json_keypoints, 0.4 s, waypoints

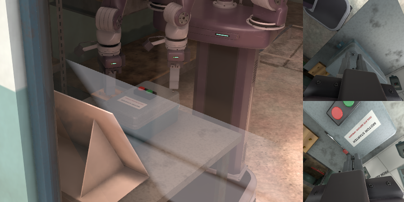R 529 -148 143, -1 -1 -100, 68 73 -1, 8. L 381 0 139, 0 0 -100, 89 45 0, 20. Base. Camera 1707 577 827, -79 -39 -46, -45 89 2
{"right": {"points": [529.8, -146.6, 262.7, 519.4, -157.9, 142.9, 538.3, -137.6, 142.6]}, "left": {"points": [380.3, -0.4, 258.9, 398.5, 8.8, 139.0, 363.0, -8.9, 138.8]}, "base": [0.0, 0.0, 0.000]}

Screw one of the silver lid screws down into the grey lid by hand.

{"right": {"points": [538.8, -139.7, 254.9, 531.9, -147.3, 134.9, 545.2, -132.4, 134.9]}, "left": {"points": [379.2, -0.6, 256.4, 396.6, 8.5, 136.4, 361.5, -10.1, 136.5]}, "base": [-0.1, -0.2, 0.000]}
